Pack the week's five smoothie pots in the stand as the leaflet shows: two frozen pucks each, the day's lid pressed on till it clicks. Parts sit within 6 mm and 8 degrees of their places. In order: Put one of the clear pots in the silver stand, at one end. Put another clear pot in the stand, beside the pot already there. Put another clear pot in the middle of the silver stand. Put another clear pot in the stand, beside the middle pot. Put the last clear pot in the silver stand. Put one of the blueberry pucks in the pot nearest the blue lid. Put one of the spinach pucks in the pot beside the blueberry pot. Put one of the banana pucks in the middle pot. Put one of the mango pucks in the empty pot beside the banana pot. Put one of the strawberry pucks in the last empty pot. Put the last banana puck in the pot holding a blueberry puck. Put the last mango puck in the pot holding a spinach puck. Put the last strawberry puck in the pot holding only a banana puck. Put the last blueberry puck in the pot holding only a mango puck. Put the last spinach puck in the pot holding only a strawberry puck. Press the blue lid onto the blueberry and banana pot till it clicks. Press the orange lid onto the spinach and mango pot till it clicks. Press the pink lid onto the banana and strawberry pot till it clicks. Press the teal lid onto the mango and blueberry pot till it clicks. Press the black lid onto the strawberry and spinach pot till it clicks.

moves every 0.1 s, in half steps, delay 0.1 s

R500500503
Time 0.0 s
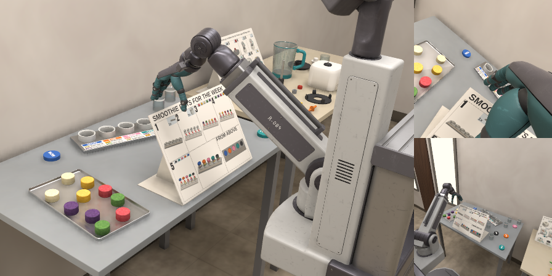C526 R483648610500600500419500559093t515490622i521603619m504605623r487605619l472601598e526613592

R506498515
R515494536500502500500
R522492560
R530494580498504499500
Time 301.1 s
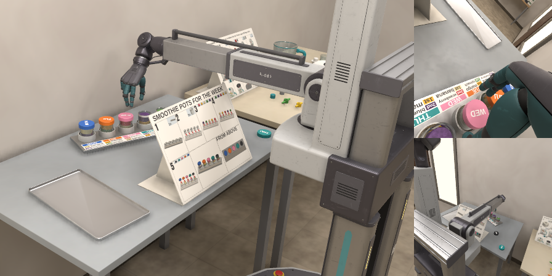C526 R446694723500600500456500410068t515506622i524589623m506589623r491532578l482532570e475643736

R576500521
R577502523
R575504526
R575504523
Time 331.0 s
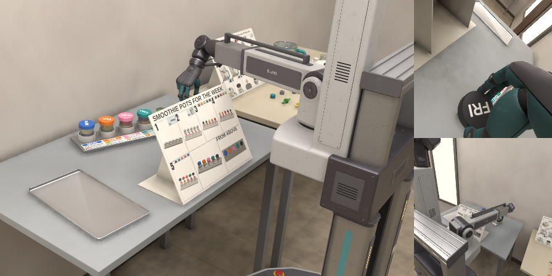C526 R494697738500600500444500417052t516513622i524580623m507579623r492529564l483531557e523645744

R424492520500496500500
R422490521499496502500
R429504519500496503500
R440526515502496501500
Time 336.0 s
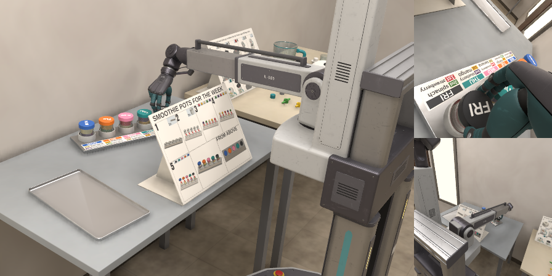C526 R468710743500600500448500414051t516513622i525580623m507579623r493529564l483531556e497657752

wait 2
R499508502
R499504502
R499500502
R499498502
R499496502
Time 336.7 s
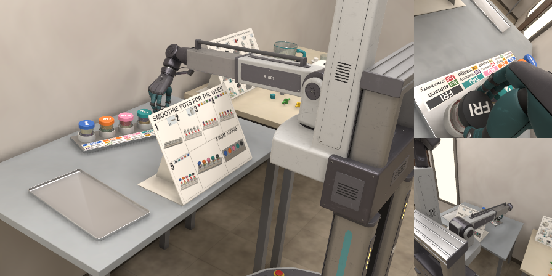C526 R468709743500600500448500414051t516513622i525580623m507579623r493529564l483531556e497657752

R499494502
R499492502
R500490503
hold
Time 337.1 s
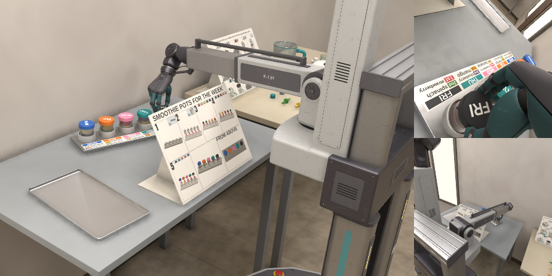C526 R468708743500600500448500414051t515513622i525580623m507579623r493529564l483531556e497656752

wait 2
R500498500
hold
Rt502522495m499488498
hold
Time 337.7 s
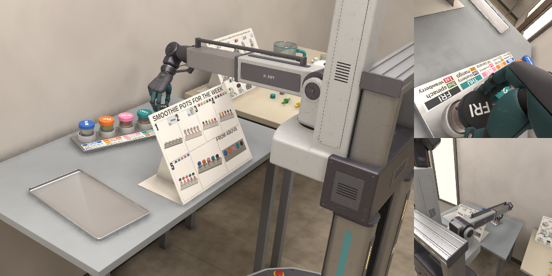C526 R468707743500600500448500414051t515513622i525580623m507579623r493529564l483531556e497655752

hold
hold
R500502500
R500504500
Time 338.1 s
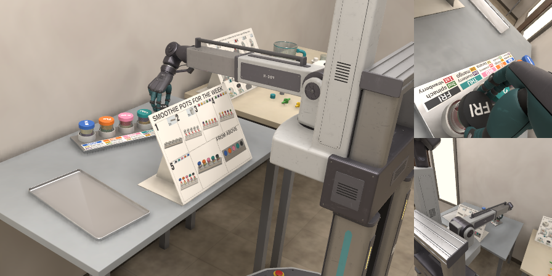C526 R468707743500600500448500414051t515513622i524580623m506579623r493529564l483531556e497655752

R499504502
R500504503
R502504501
R502504501
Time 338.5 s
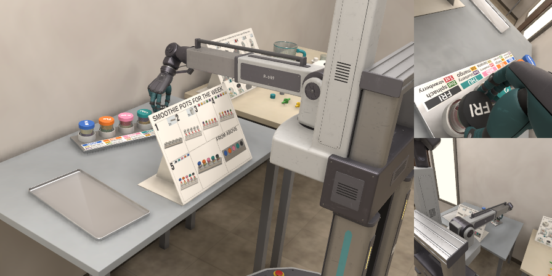C526 R468708743500600500448500414051t515513622i524580623m506579623r493529564l483531556e497656752

R500504500
hold
R499504502
R499506502
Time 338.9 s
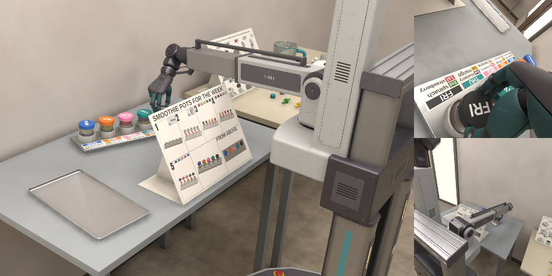C526 R468709743500600500448500414051t515513622i524580623m506579623r493529564l483531556e497656752

R499500502
hold
hold
hold
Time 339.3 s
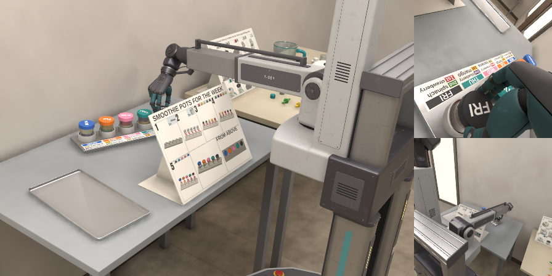C526 R468709743500600500448500414051t516513622i524580623m506579623r493529564l483531556e497656752

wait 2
Rt501521496i498487499m500489498
Rt501510498i499494499m500495499r500500499
Rt500499500i500501500m500501500r500501500
Rr499500500
Rr499500500
Rt500499500i500501500m500501500r500500499
Rt500499500r500500499
Rt499495500i500505500m500506500r500500501l500500502
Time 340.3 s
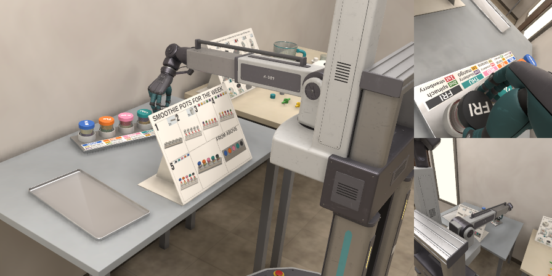C526 R468709743500600500448500414055t516511622i525582623m506581623r492529565l483531557e497656752

Rt499493499i500507500m500508500r499501505l500500506
R500500500t499495499i499506500r499501506l500499507
Rt499499500i499502500l499501507
Ri499500500r500500506l500501504
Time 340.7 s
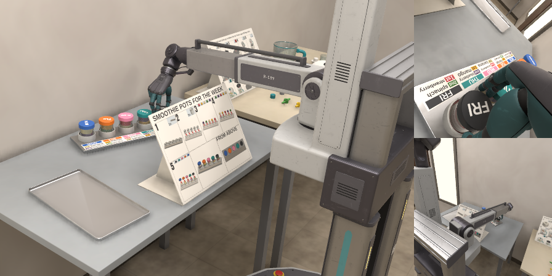C526 R468709743500600500448500414069t515505622i525589623m506588623r492529569l483530561e497656752

Rt500501500r500500505l500501503
Rl500501502
Rr499502504l500501506
hold
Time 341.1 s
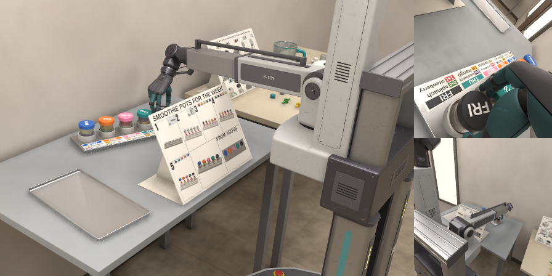C526 R468709743500600500448500414068t515506622i524589623m506589623r492530575l482531565e497656752

hold
hold
R500484503
R500466503
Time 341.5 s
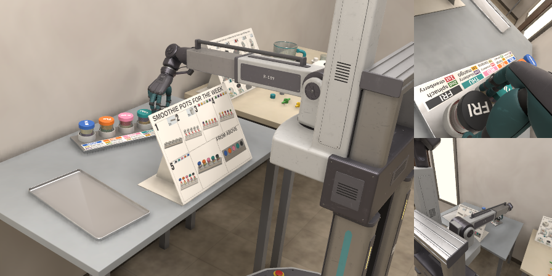C526 R468709743500600500448500414068t515506622i524589623m506589623r491532579l482532570e497656752

R500448503
R502440501
R500458503
hold
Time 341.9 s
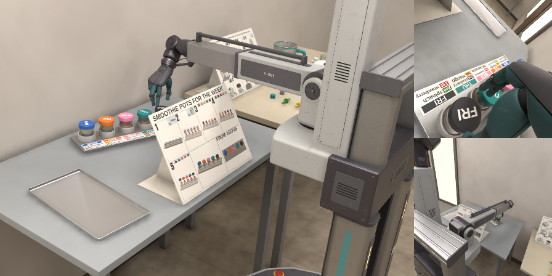C526 R468699743500600501448500414068t515506622i524589623m506589623r491532579l482532570e497647752

R499500502
R500500500
hold
hold
R511476506t500496500i500505499m500505500
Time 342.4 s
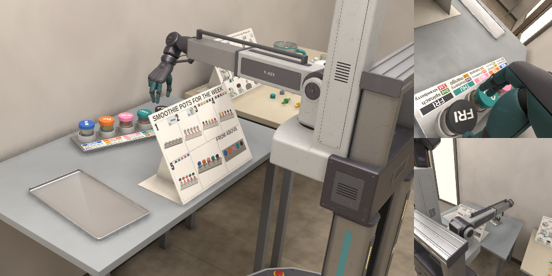C526 R468697743500600500448500414068t515506622i524589623m506589623r491532579l482532570e497646752

R523454514499504502500t500492500i500508498m500508500
R537454518497516500500t500489500i500510497m500511499
R546466520498526499500t500488500i500510497m500511500
R551472527501528498500t500491500i500508498m500509500
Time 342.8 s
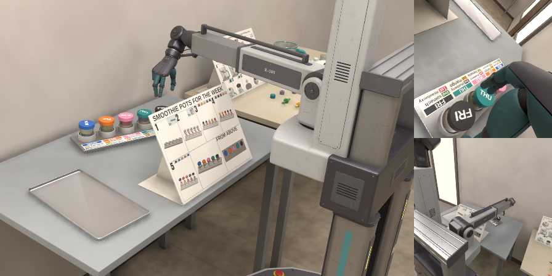C526 R472690746499600500444499417082t515499622i524596621m506596623r491532579l482532570e503640753

R554476535500526500500
R545480530500520500500
R523490514498510499500
hold
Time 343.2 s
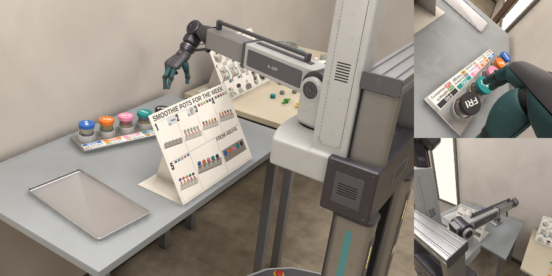C526 R483684752499600500429499429093t515490622i524604619m506605623r491532579l482532570e516635755

R499502502
hold
hold
R513502506500504500500
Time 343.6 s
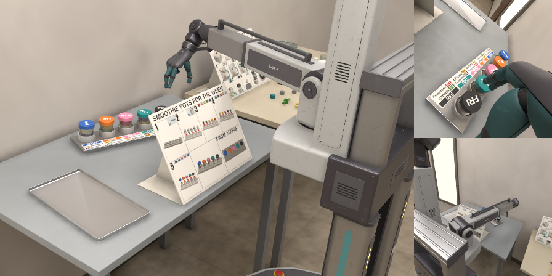C526 R484684752500600499428499430093t515490622i524604619m506605623r491532579l482532570e517635755

R528504513500508500500
R543504520502512501500
R550506524503516500500
R555506525501516498500
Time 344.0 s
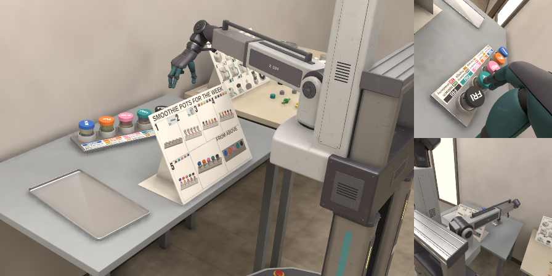C526 R490685754499600500425499434093t515490622i524604619m506605623r491532579l482532570e523636756

R556504526500516500500
R555504525500516500500
R553504524501516498500
R540504520501512498500
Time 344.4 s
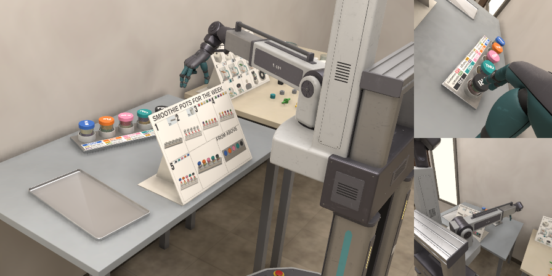C526 R502686760499600500417499444093t515490622i524604619m506605623r491532579l482532570e536636757

R525502513501508498500
R512500507
hold
hold
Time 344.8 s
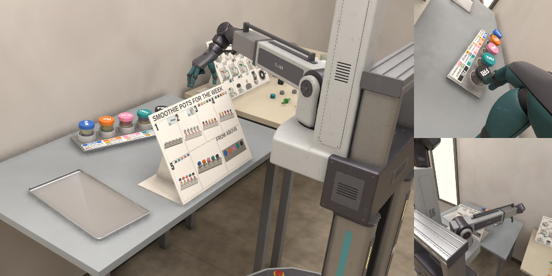C526 R508686763500600501413500450093t515490622i524604619m506605623r491532579l482532570e543637758

hold
hold
hold
R497502500
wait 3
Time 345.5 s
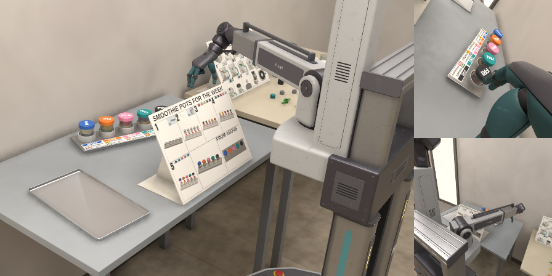C526 R508686763500600501414501450093t515490622i524604619m506605623r491532579l482532570e543637758

hold
hold
hold
hold
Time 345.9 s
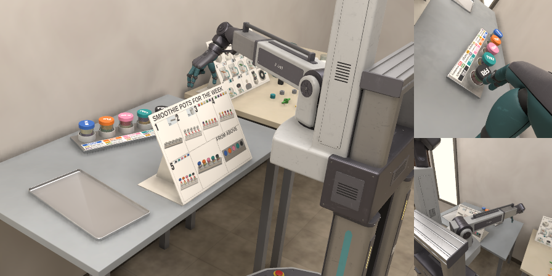C526 R508686763500600501414501450093t515490622i524604619m506605623r491532579l482532570e543637758

hold
hold
hold
hold
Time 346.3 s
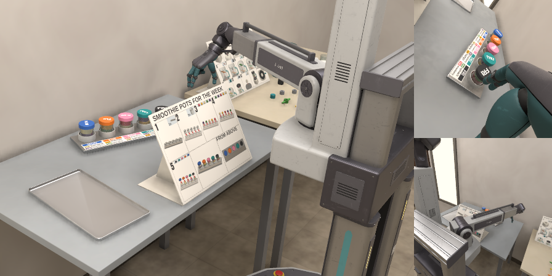C526 R508686763500600501414501450093t515490622i524604619m506605623r491532579l482532570e543637758

done
